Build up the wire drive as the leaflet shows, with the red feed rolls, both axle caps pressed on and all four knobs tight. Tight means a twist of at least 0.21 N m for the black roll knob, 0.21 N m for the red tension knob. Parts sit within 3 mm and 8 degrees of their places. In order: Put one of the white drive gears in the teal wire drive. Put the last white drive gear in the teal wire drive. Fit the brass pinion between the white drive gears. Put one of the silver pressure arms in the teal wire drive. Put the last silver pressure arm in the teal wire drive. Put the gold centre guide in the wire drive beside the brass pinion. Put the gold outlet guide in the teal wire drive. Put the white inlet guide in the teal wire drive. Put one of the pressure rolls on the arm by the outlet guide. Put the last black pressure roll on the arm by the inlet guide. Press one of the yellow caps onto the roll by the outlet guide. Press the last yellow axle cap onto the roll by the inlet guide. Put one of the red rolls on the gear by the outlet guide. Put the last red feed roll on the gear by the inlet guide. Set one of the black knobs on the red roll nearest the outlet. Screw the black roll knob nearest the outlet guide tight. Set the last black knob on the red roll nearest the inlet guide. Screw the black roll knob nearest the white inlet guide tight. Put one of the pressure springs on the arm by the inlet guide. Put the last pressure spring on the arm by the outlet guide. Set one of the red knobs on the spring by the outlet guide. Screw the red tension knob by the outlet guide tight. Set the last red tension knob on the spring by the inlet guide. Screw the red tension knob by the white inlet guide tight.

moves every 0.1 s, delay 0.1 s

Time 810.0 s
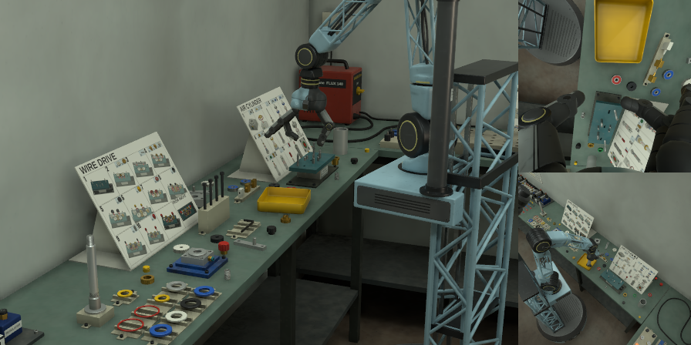C516 R537653863495600503404495526058t500455671i530624657m500537663r470622660e614509814

R465500455499517502500t500503494
R466500457499517502500t500502500i500499501m500497499r500503497
R467500457499516501500t500497504i500501500m500500501
R466500457500516501500t500500499m500500501e483504514
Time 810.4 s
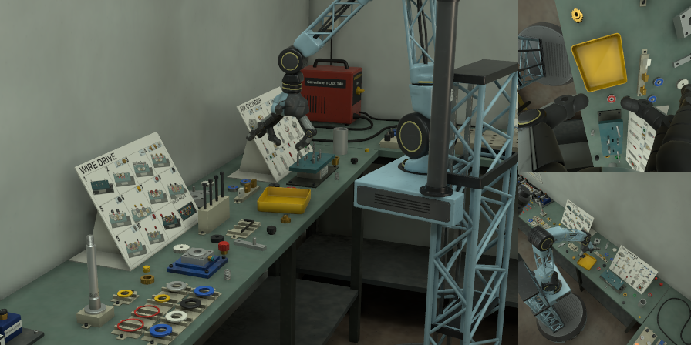C516 R521653843495600504414494551051t500462662i530624657m500536663r470621660e610509815

R467500457500516501500r500505496
R467500458500517501500
R466500456500517501500
R465500455500517501500m500500499r500501499
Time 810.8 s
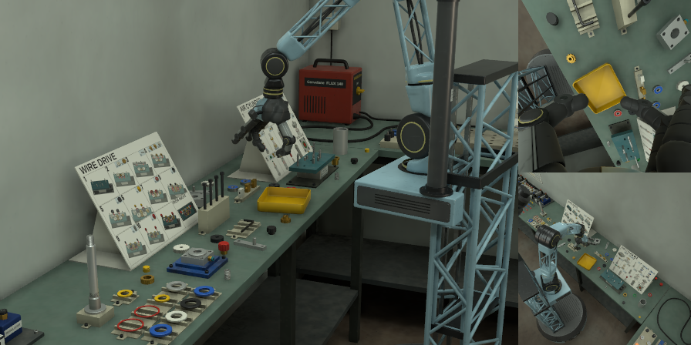C516 R507653824496600506430493571052t500462661i530625656m500536664r470624658e600512821

R466500455500517501500
R466501456500517501500
R466501455501517501500
R466500455501517501500
